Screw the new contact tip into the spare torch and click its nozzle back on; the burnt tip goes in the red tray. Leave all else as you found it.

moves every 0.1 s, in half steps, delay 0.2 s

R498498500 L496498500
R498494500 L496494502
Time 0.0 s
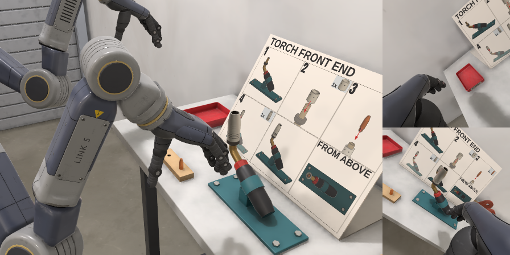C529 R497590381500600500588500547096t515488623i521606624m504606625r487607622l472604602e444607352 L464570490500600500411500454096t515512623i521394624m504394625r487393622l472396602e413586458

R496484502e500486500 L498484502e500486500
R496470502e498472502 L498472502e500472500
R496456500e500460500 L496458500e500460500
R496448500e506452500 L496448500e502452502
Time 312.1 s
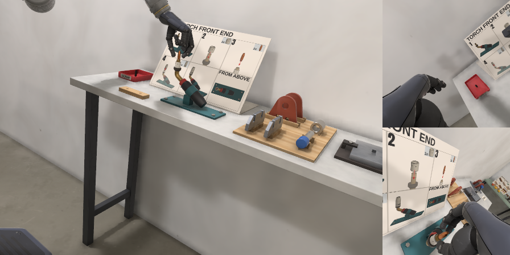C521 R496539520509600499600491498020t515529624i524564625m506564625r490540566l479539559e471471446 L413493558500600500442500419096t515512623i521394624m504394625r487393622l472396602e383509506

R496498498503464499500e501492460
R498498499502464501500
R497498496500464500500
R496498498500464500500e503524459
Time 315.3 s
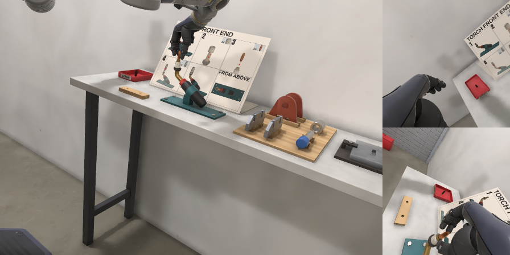C521 R496539519495600507442492581020t515529624i524564625m506564625r490540566l479539559e473493433 L412493558500600500442500419096t515512623i521394624m504394625r487393622l472396602e383509506

R496498498500484500500
hold
hold
hold
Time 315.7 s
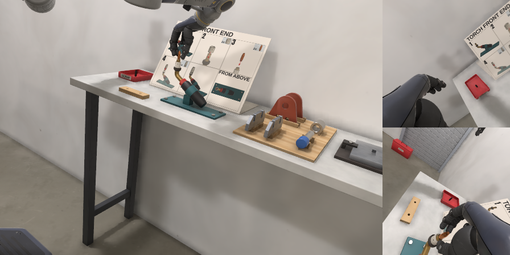C521 R497539519494600506430491570020t515529624i524564625m506564625r490540566l479539559e472492441 L413493558500600500442500419096t515512623i521394624m504394625r487393622l472396602e383509506

Rt500505500i499495500m500495500
R496500500
Rt500505500i500495500
Rt500505500i500495500m500495500
R496498500t500505500i500495500m500495500
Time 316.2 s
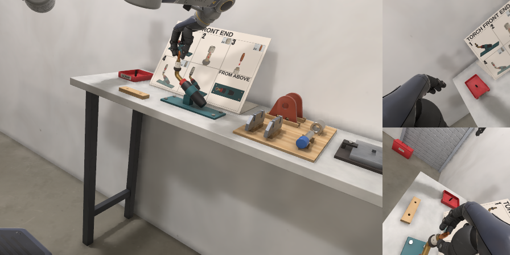C521 R497539519494600506430491571014t515532625i524561625m506561625r490540566l479539559e472493441 L413493558500600500442500419096t515512623i521394624m504394625r487393622l472396602e383509506

Rt500505500i500495500m500495500
Ri500494500m501500500
Rt500502499i500499500m500499499
R496498498500508500500t500506498i499499499m500497498r500500499l500500499
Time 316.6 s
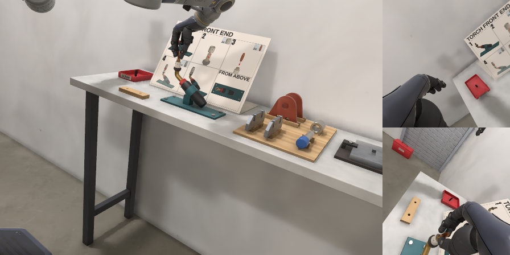C521 R496539520494600506430491571004t515537625i524555626m506556626r490540566l479539559e472493441 L412493558500600500442500419096t515512623i521394624m504394625r487393622l472396602e383509506

R496498500500516500500t500508497i499499498m499495498r500500497l501500497
R494498499500526500500t500506498
R494498499501532498500t500506498r500500497e501502455
R496498500501536498500i500499500r500500497l500501498
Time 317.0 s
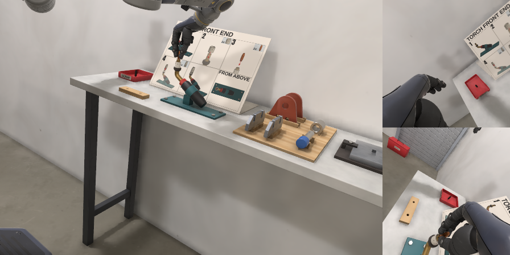C521 R496540520494600506434491575002t515538624i523553625m506556625r490540565l479539558e472493439 L413493558500600500442500419096t515512623i521394624m504394625r487393622l472396602e383509506

R496496500500536500500
R496498500500536500500
R496498500500536500500r500501498l500501498e496498464
R494498499502536501500
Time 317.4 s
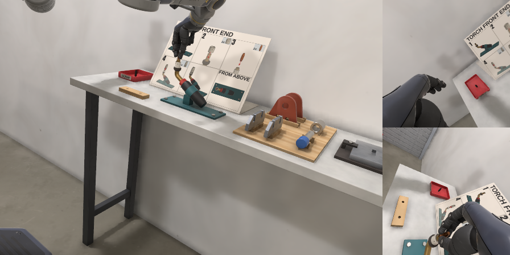C521 R496539520496600508456492589002t515538624i523553625m506556625r490540561l479540555e472494429 L412493558500600500442500419096t515512623i521394624m504394625r487393622l472396602e383509506

R494498499501536498500
R496498500500536500500r500501499e498478474
R496496498500536500500t501507498
R496496498500536500500t501508498r499501499l500500499
